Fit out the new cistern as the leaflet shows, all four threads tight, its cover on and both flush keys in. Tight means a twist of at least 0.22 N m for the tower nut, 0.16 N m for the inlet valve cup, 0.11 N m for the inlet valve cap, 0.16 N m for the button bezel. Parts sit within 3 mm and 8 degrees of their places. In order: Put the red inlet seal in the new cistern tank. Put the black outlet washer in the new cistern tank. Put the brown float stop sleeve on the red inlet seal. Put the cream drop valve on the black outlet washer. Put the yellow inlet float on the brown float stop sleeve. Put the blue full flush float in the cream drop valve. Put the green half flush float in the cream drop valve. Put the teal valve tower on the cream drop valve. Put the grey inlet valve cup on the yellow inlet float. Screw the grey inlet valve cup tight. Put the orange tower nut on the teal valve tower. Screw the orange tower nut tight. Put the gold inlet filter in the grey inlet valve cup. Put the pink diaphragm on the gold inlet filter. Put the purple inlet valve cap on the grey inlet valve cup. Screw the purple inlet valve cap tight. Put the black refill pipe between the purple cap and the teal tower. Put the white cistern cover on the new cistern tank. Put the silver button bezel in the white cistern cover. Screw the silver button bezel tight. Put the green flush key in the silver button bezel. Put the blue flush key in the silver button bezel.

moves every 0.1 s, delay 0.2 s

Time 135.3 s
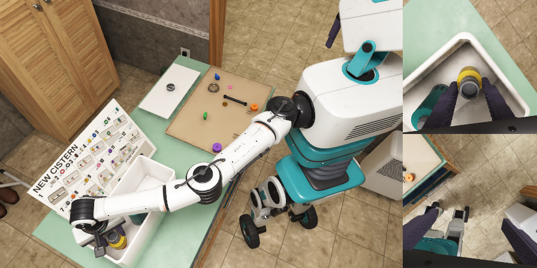C557 R640671471500600500595500530128e711628468 L430730300499600500429500429048e503657316

L500500501500451500500
L500500500500470500500
hold
hold
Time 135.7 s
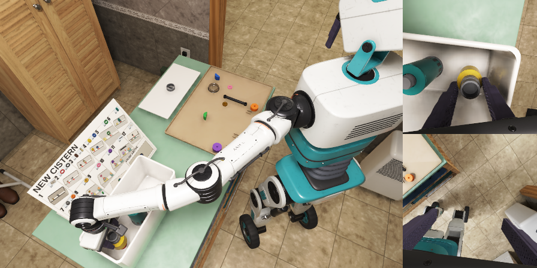C557 R640671471500600500595500530128e711628468 L430730299500600500489500401048e503656317

L500500501500500500500
hold
hold
L500500500500500500460
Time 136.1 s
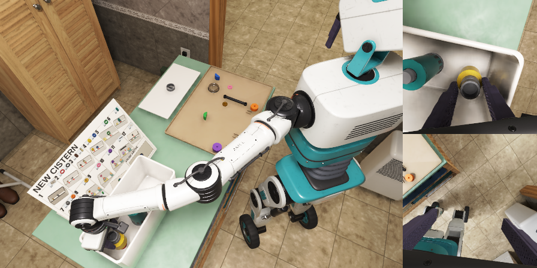C557 R640671471500600500595500530128e711628468 L430730300500600500490500400048e503656317

L500500500500500500460
L500500500500500500460
hold
L500500500500500500463
hold
L500500500500504500500
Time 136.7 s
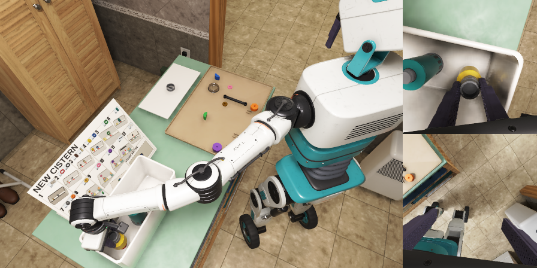C557 R640671471500600500595500530128e711628468 L430730299500600500490500400037e503656317

L500500500501523500500e501505499
L500500500500543500500
L500500500500552500500
L500500500500553500500
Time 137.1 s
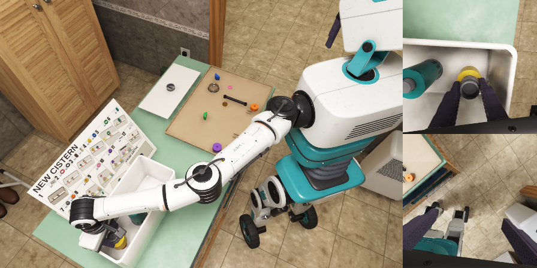C557 R640671471500600500595500530128e711628468 L430730299500600500457500410037e503657317

L500500500500553500500
L500500500500553500500
L500500500500553500500
Re499500500 L500500500500553500500e499504501
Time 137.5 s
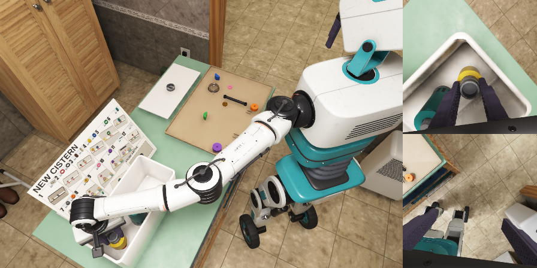C557 R640671471500600500595500530128e711628468 L430730300500600500405500470037e503657317

L499500500500554500500
L499500500500554500500
L499500500500553500500
L499500500500553500500
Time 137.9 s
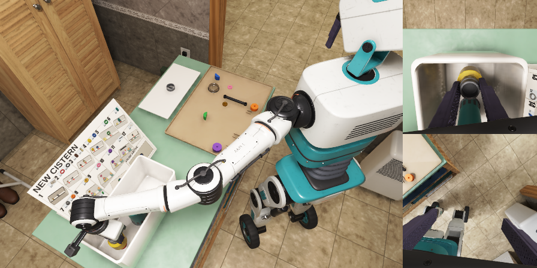C557 R640671471500600500595500530128e711628468 L430730300500600500413500550037e503658316

L499500500500553500500
L499500500500553500500e499503500
Re501497498 L498500500500554500500
L498500500500554500500
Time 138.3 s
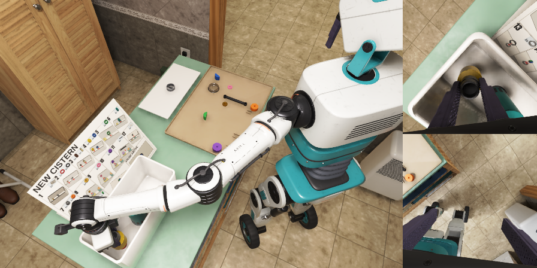C557 R640671471500600500595500530128e711628468 L430730299500600500477500597037e503658316

L498500501500553501500
L498500501500553501500
Re499500500 L498500501500553501500e500503500
L498500501500554501500
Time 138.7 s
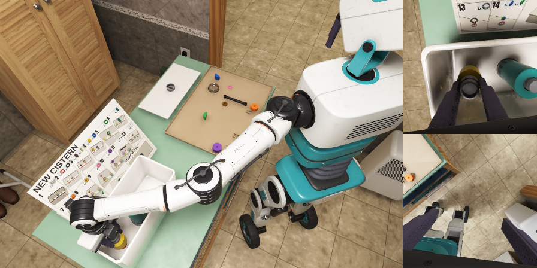C557 R640671471500600500595500530128e711627468 L430730299500600500556500583037e503658317

L499500501500554500500
L499500501500553500500
L499500502501553500500
L499500502501554500500
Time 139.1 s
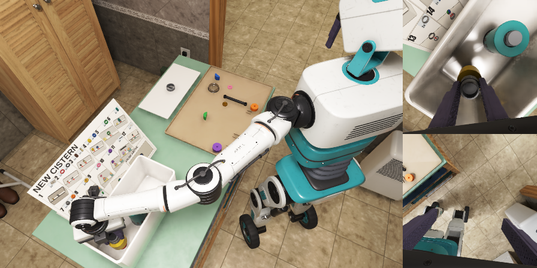C557 R640671471500600500595500530128e711627468 L430730299500600500599500516037e503658317

Re500500500 L499500502500554500500e501504499
L500500502500553500500
L500500502501553500500
L500500501501550500500
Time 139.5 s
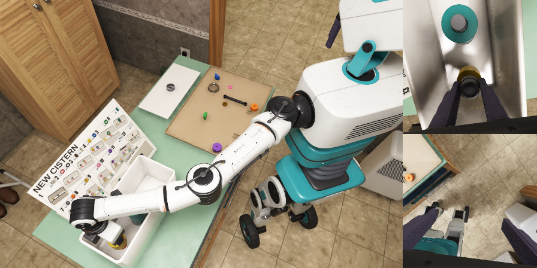C557 R640671471500600500595500530128e711627468 L430730299500600499579500438037e503659316

L500500501501531500500
hold
hold
L500500501500500500500
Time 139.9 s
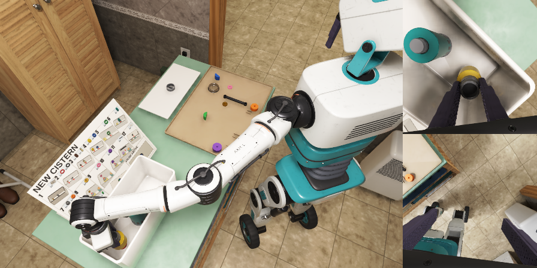C557 R640671471500600500595500530128e711627468 L430730299500600500541500409037e503659317

hold
hold
L500500501500500500514
L500500501501500500511
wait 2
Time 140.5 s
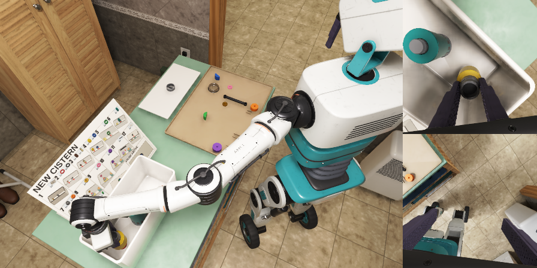C557 R640671471500600500595500530128e711627468 L430730299500600500541500409037e503659317

L500500500500500500500
hold
L501500499500496500500
L501500500500477500500
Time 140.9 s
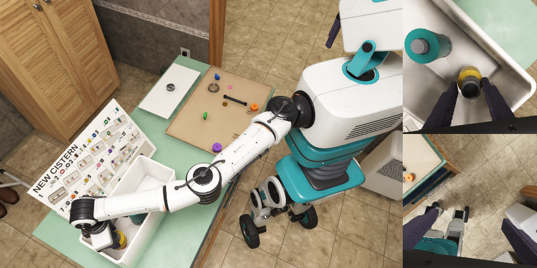C557 R640671471500600500595500530128e711627468 L430730300500600500541500409048e503659317

L500500500500457500500
L500500500500448500500e500502500
L500500500500447500500
L500500500500447500500
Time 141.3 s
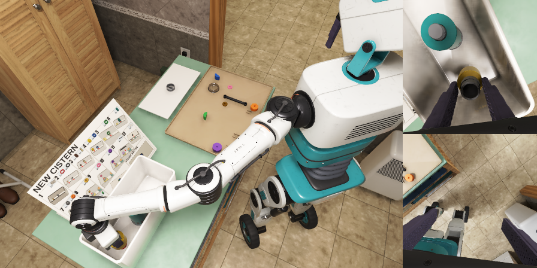C557 R640671471500600500595500530128e711627468 L430730300500600500583500444048e503659317

L500500500500447500500
L500500500500447500500
Re500500501 L500500500500446500500e500502500
L500500500500446500500
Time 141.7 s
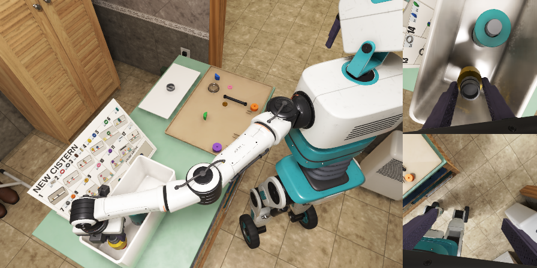C557 R640671471500600500595500530128e711627468 L430730300500600500597500522048e503658317

L500500500500447500500
L500500499500447500500
L500500500500447500500
L500500500500447500500e501501498
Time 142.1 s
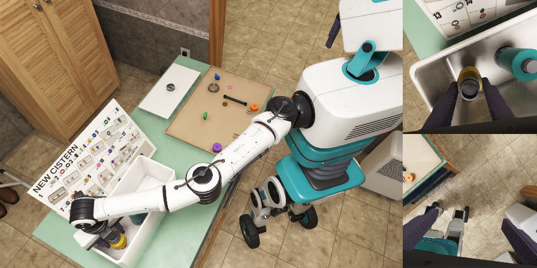C557 R640671471500600500595500530128e711627468 L430730299500600500549500587048e503658317

L500500500500451500500
L500500500500470500500
L500500500500490500500
hold
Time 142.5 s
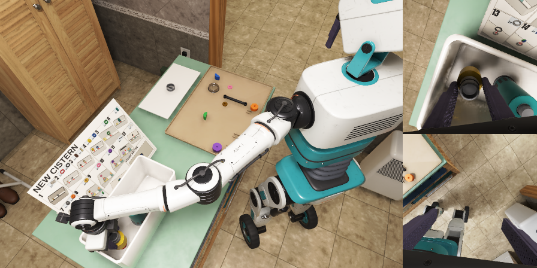C557 R640671471500600500595500530128e711628468 L430730300500600500485500599048e503658317

hold
L500500500500500500460
L500500500500500500460
L500500500500500500460
L500500500500500500462
hold
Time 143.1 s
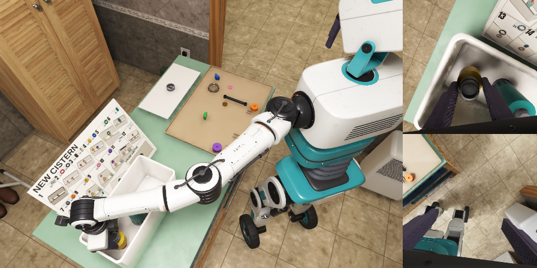C557 R640671471500600500595500530128e711628468 L430730299500600500483500599037e503658317

hold
L499500501500511500500
L499500501500529500500
L500500501500542501500
L500500500500546501500
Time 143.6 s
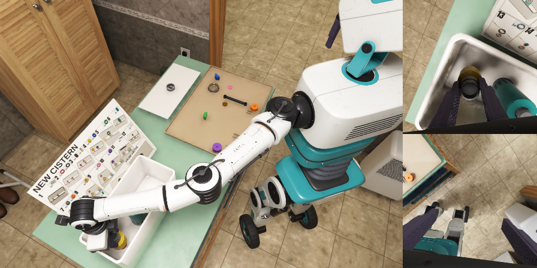C557 R640671471500600500595500530128e711628468 L430730299500600500496500600037e503658317

L500500500500545500500
Re500500501 L499500500500545500500e499504501
L499500501500546500500
L499500501500546500500
